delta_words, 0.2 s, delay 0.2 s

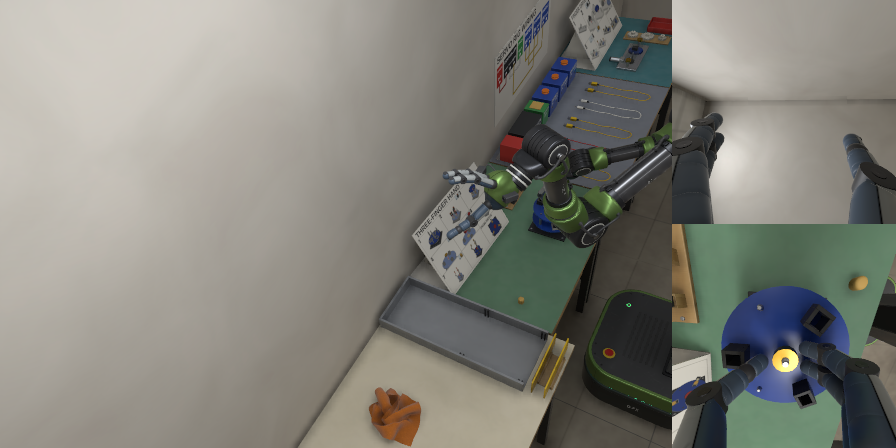R 499 1677 1523, 0 100 0, 91 0 -41, 33, tips 0 -26 146, 12 24 146, -12 25 146. L 69 898 847, -92 -12 -38, -6 98 -17, 126, tips 0 75 145, 12 -74 147, -12 -74 146. Base. Camera 2592, -15 72 68, 98 20 0

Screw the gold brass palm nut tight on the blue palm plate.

R right 0 tipaway 0 close 12t500507500i500493500m500493500 L right 1i500500500m500499500 B500500500
